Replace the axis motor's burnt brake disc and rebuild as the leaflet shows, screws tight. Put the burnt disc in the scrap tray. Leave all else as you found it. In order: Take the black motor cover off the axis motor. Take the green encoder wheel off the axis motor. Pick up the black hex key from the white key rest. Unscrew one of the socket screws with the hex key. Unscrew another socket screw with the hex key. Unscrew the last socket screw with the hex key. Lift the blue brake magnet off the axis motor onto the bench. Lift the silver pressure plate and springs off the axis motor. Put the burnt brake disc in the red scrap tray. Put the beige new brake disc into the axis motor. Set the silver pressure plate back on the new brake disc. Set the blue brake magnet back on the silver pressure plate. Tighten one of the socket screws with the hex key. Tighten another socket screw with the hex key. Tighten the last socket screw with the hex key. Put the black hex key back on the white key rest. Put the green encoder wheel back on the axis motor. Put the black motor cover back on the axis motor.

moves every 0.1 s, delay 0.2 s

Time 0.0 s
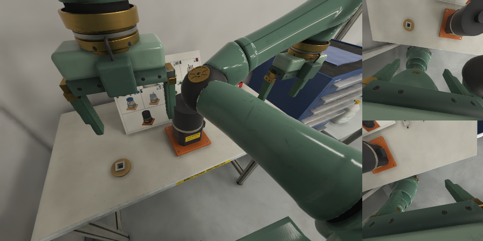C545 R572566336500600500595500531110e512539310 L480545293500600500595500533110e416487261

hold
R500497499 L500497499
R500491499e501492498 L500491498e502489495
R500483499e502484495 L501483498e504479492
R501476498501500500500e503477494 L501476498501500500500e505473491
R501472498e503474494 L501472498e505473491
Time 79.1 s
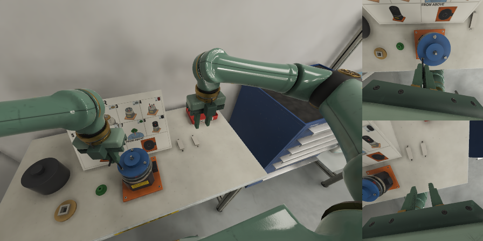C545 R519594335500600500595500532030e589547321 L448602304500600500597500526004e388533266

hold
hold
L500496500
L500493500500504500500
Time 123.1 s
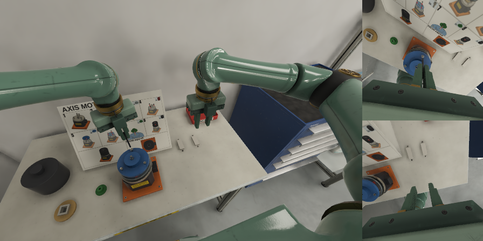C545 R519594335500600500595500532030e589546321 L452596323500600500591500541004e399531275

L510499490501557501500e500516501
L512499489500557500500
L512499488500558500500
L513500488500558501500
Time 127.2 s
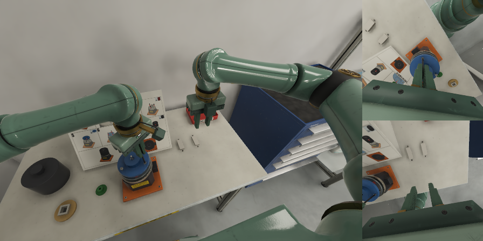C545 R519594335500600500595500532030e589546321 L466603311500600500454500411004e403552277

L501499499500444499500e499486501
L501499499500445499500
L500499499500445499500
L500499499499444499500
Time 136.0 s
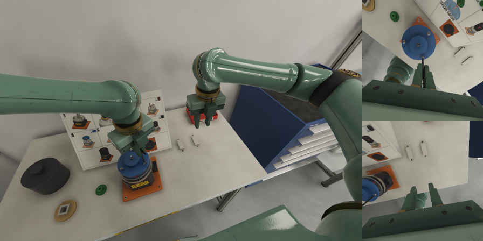C546 R519594335500600500595500532030e589546321 L466601310500600499580500560004e405526278

L500500499501557501500
L500499500500557501500e497519500
L500499500500556501500
L500500500500557500500
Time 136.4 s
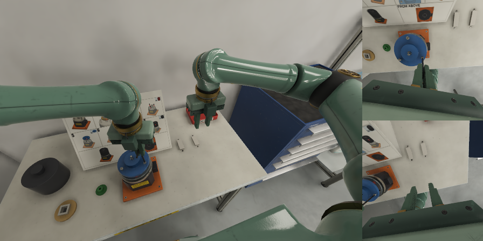C545 R519595335500600500595500532030e589547321 L466601310500600500599500483004e403534278

L500500499501557500500
L500500499501557500500
L500500500501556500500e500520499
L500500500500556501500
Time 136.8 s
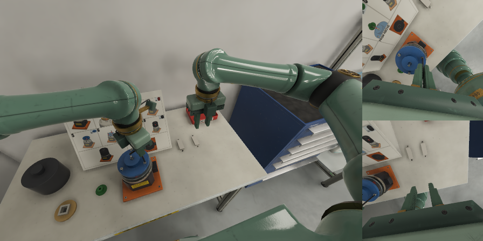C545 R519595335500600500595500532030e589547321 L466601310500600500555500416004e402541278

L500500500501557501500
L500499500501557500500e501520498
L500499499500557500500
L500500499500557501500
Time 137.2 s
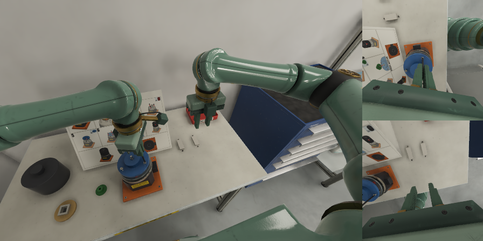C545 R519594335500600500595500532030e589546321 L466601310500600500476500403004e403549277

L500500500501557501500
L500500500501556500500e504520497
L500500500501556500500
L500500499501556500500
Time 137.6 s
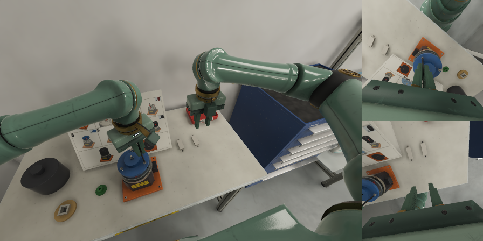C545 R519594335500600500595500532030e589546321 L466601310500600500418500442004e404554277

L500500499501556500500e506519497
L500499500500557501500
L500500500500557501500
L500500500501554500500
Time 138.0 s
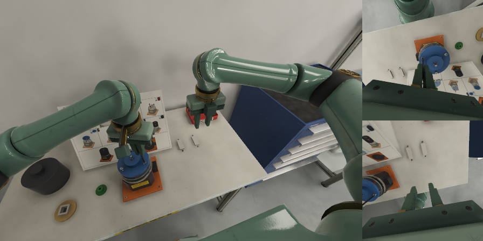C545 R519594335500600500595500532030e589546321 L466601310500600500405500530004e406564275

L500500499501536500500e502506499
hold
hold
L500500499500500500500
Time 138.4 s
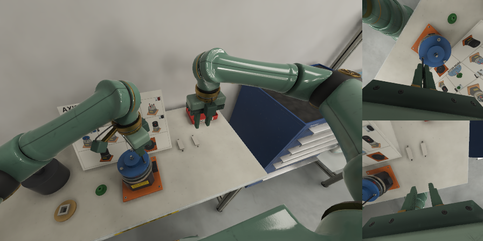C545 R519594335500600500595500532030e589546321 L466601310500600500433500574004e408567275

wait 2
L501501500
L502502501
L502503501
L500502500
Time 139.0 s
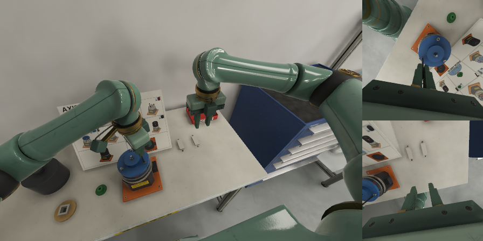C545 R519594335500600500595500532030e589546321 L467601311500600500433500574004e408567275

L500502499
L500502499500498500500
L500501500500480500500
L500500500499458499500
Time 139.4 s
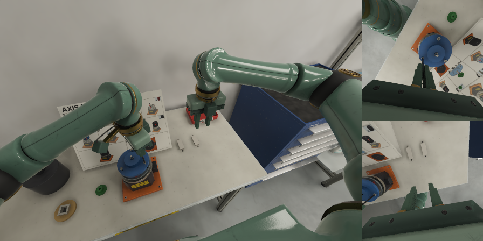C545 R519594335500600500595500532030e589546321 L467602311500600500433500574004e408568275

L500499500499446499500e493485502
L500499499500444500500
L500499499500443500500
L500499499499443500500
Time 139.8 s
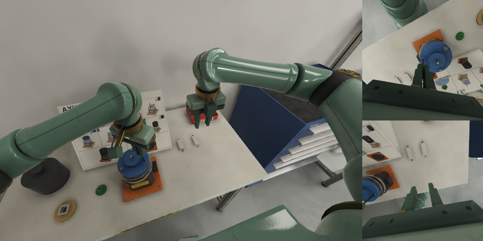C545 R519594335500600500595500532030e589546321 L466603311500600500401500514004e406563275

L500499498499443499500e496483503
L501499498499443499500
L501499498499443499500
L502499498499444499500
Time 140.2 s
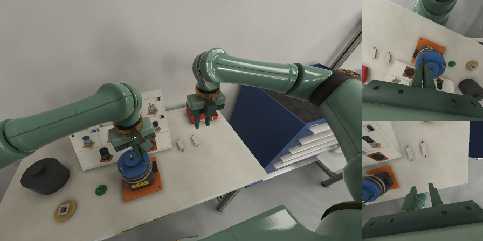C545 R519594335500600500595500532030e589546321 L466603311500600500423500436004e403555276

L502499499499444499500e499484502
L501499499499444499500
L501499499499443499500
L501499499500443499500
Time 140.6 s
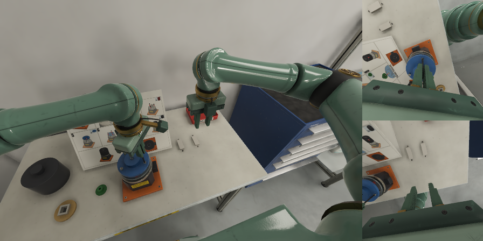C545 R519594335500600500595500532030e589546321 L466603310500600500493500400004e403547278

L501499499499443500500e502484502
L501499499499443500500
L500499499499444500500
L500499498499444499500
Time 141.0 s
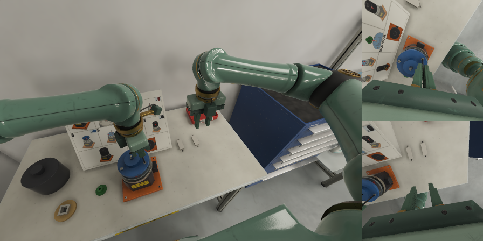C545 R519594335500600500595500532030e589547321 L467603311500600500569500427004e403540278

L500499498499443499500
L501499498499443499500
L501499498499443500500e504484501
L501499498499443499500
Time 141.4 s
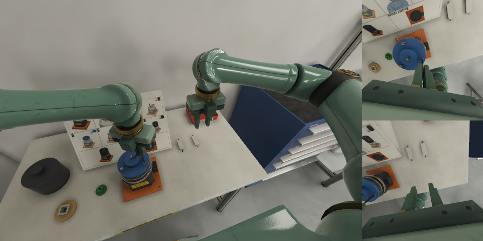C545 R519595335500600500595500532030e589547321 L466603311500600501600500500004e404532278

L501499498499443499500
L501500499499443499500
L501500499499443499500
L500499499499446499500
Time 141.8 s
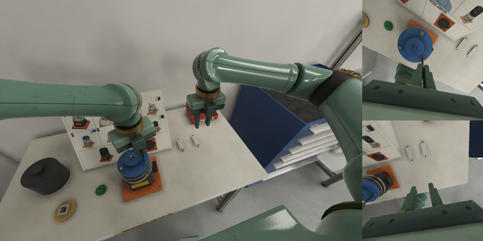C545 R519594335500600500595500532030e589546321 L467602311500600500568500573004e407524279

L500497499500465500500
L500495499500485500500
L500493499500502500500
L500495499500525500500
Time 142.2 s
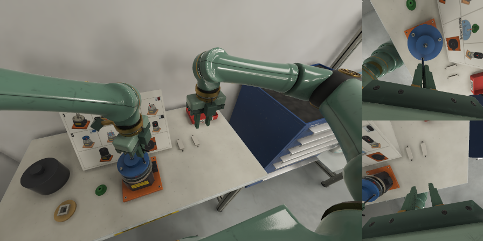C546 R519594335500600500595500532030e589546321 L467601310500600500522500597004e408519278

L500498499500546501500
L500499500500555501500
L500499500500556500500e493523501
L500500500500556500500
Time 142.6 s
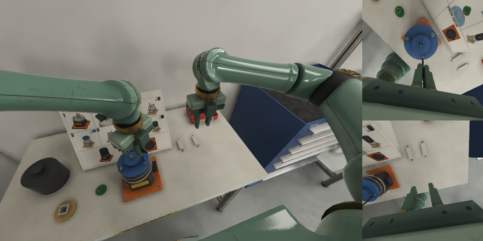C545 R519594335500600500595500532030e589546321 L467600310500600500569500572004e407523278

L499500500501557500500
L500500500501557500500
L500500500500557500500
L500500499500556501500
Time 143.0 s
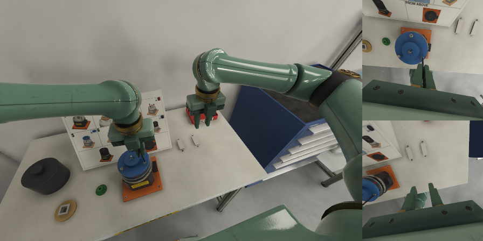C545 R519594335500600500595500532030e589547321 L467601311500600500600500499004e404532278

L500499499501556501500
L500499499501556500500e498521499
L500500500500557500500
L500500500500557500500
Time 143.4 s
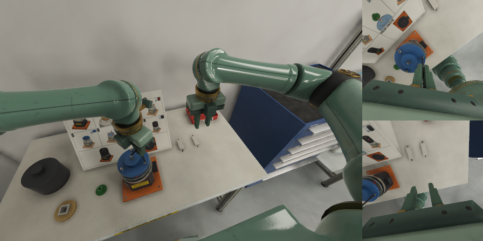C545 R519594335500600500595500532030e589547321 L466601310500600500568500427004e403539278

L500500500501557501500
L500500499501557501500
L500500499501557500500e503521499
L500499500500556500500
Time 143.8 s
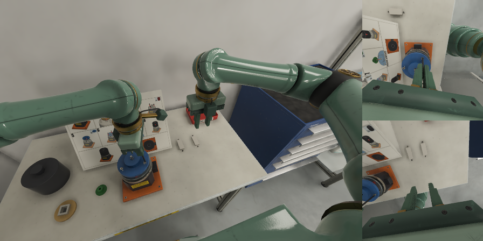C545 R519594335500600500595500532030e589547321 L466601310500600500492500400004e403547278

L500500500501556500500
L500499500501557501500
L500500499501557501500e505520498
L500500499501557500500
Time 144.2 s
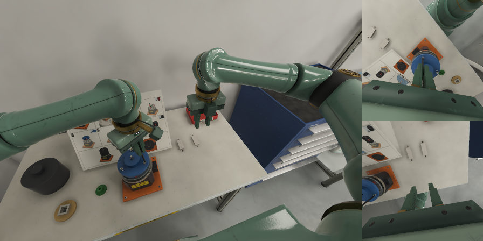C545 R519594335500600500595500532030e589546321 L466601310500600500429500429004e403553277

L500500500501557500500
L500500500500557501500e507518498
L500500500500556501500
L500500500501556500500
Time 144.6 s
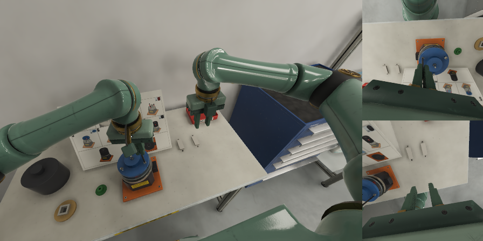C545 R519594335500600500595500532030e589546321 L466601310500600500401500515004e406562276

L500499500501552500500e504510498
L500500499500532500500
hold
L500500499500501500500
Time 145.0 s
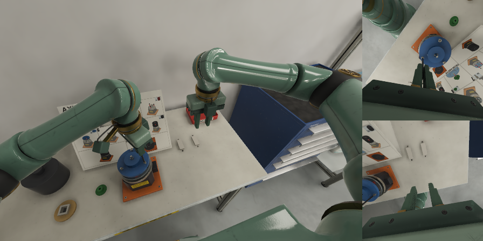C545 R519594335500600500595500532030e589546321 L466601311500600500432500573004e408567275

hold
hold
L501501500
L501502501
L501503501
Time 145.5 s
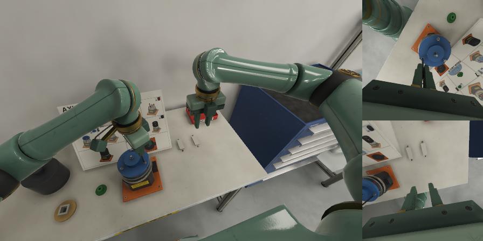C545 R519594335500600500595500532030e589546321 L466601310500600500433500574004e408567275

L501503500
hold
L500501499500495500500
L500501500500475500500
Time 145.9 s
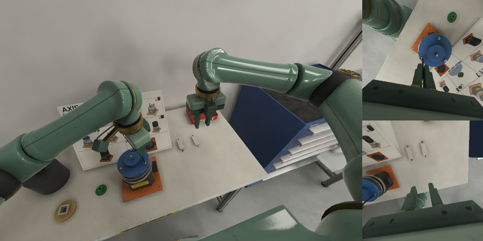C545 R519594335500600500595500532030e589546321 L467602311500600500433500574004e408568275

L500501500500455500500
L500500500500445499500
L499500499500444499500e493483502
L500499499499444500500
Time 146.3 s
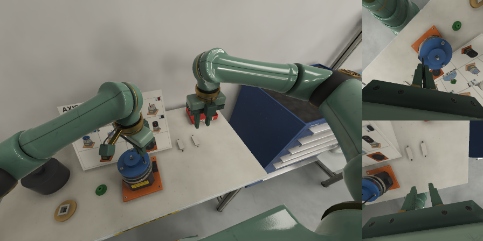C545 R519594335500600500595500532030e589546321 L467602311500600500408500539004e406563276

L500499498499443500500
L500499498499443499500e496483502
L501499498499443499500
L502499498499444499500
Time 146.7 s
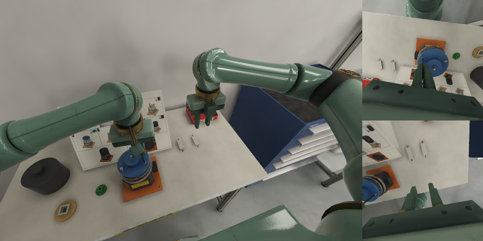C545 R519594335500600500595500532030e589546321 L466603311499600500405500469004e404557276

L502499498499444499500
L502499498499443499500e499486502
L501499499499443499500
L501499499500443499500
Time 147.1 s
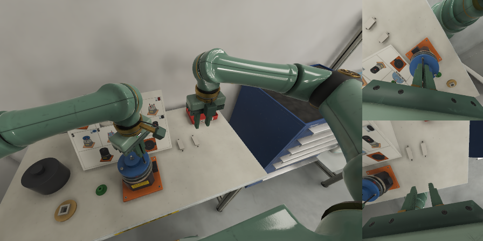C545 R519595335500600500595500532030e589547321 L466603311500600500467500406004e403548277

L501499499500444499500
L501499499499444500500
L500499499499443499500
L500499499499443499500
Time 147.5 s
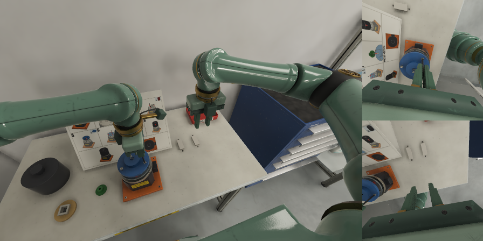C545 R519594335500600500595500532030e589546321 L467602311500600501546501411004e403540278

L500499499499443499500e503484501
L501499499499443500500
L501499498499443500500
L501499498499444499500
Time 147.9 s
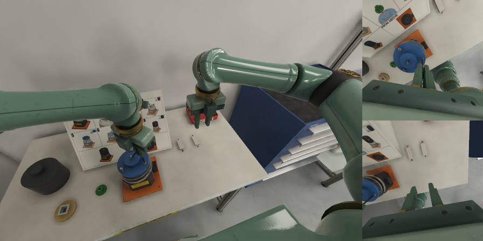C545 R519594335500600500595500532030e589546321 L466602311500600500596500473004e404533278

L501499498499443499500e504484500
L501499498499443499500
L501500498499444499500
L500500499499444499500
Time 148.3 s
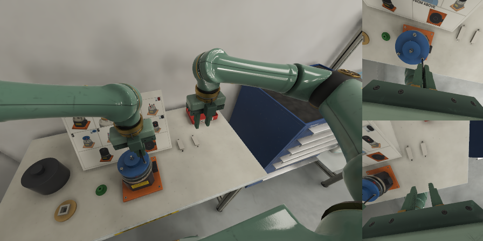C545 R519594335500600500595500532030e589547321 L466602311500600500585500552004e406526279

L500499499499448500500
L500497499500467500500
L500494499
L500493499500507500500
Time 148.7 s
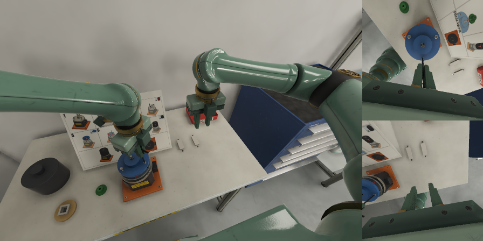C545 R519594335500600500595500532030e589547321 L466602311500600500532500595004e408520279

L500495499500530500500
L500498500500548500500
L500499500500556501500e492522501
L500500500500556501500
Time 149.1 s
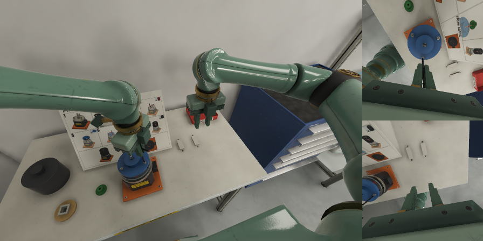C545 R519594335500600500595500532030e589547321 L467600311500600500539500592004e408519278

L500500500500556500500
L500500500500556500500
L500500499501557500500
L500500499501557500500
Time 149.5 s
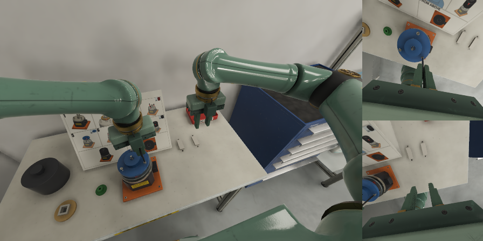C545 R519594335500600500595500532030e589547321 L467600311500600500593500536004e405528278

L500499500501557500500
L500499500500557501500e498520500
L500500500500557501500
L500500499500557501500
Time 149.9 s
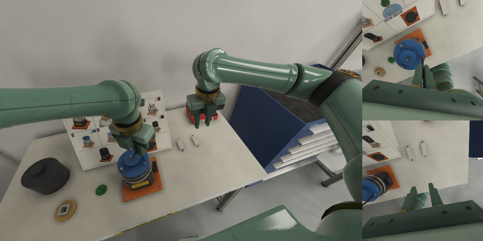C545 R519594335500600500595500532030e589547321 L467600311500600500585500447004e403537278

L500500499501557500500
L500500499501556500500
L500500500501556500500
L500499500500557501500e501520498
